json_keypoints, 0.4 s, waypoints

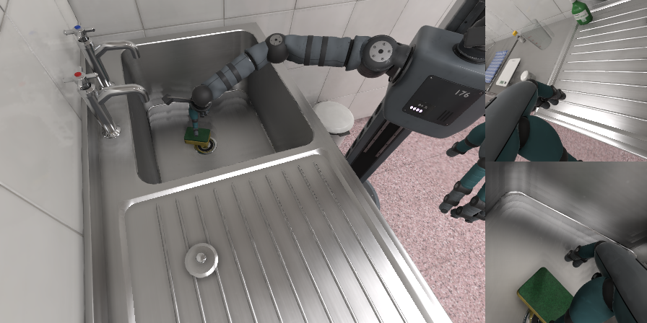R 263 -670 98, 16 -2 -99, -80 -59 -12, 96, tips 15 -9 124, 24 103 125, 6 103 125, -10 40 66, -21 39 60. L 440 -30 490, 0 0 -100, -100 0 0, 96, tips 15 12 123, 21 -106 124, 4 -106 125, -13 -107 122, -28 -104 102. Camera 778 -261 837, -50 -20 -84, -44 90 5
{"right": {"points": [243.7, -668.2, 216.0, 309.6, -636.4, 104.6, 216.8, -704.6, 90.6], "thumb": [15.3, -9.4, 123.9], "index": [23.8, 103.3, 125.0], "middle": [5.8, 103.3, 124.8], "ring": [-9.6, 40.0, 66.4], "little": [-21.2, 39.3, 59.7]}, "left": {"points": [440.2, -30.5, 610.4, 381.9, -30.3, 490.5, 497.9, -30.3, 490.3], "thumb": [15.0, 12.0, 123.1], "index": [21.1, -105.6, 124.2], "middle": [3.9, -106.2, 125.3], "ring": [-12.6, -106.9, 121.5], "little": [-28.2, -104.4, 102.2]}}

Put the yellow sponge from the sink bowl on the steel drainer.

{"right": {"points": [241.8, -665.2, 140.6, 310.5, -640.4, 29.2, 211.6, -698.4, 15.2], "thumb": [15.2, -9.0, 123.7], "index": [23.7, 102.9, 124.8], "middle": [5.8, 103.7, 124.6], "ring": [-9.7, 40.8, 66.3], "little": [-20.6, 39.3, 59.7]}, "left": {"points": [440.1, -30.5, 610.3, 382.0, -30.3, 490.3, 498.0, -30.3, 490.2]}}
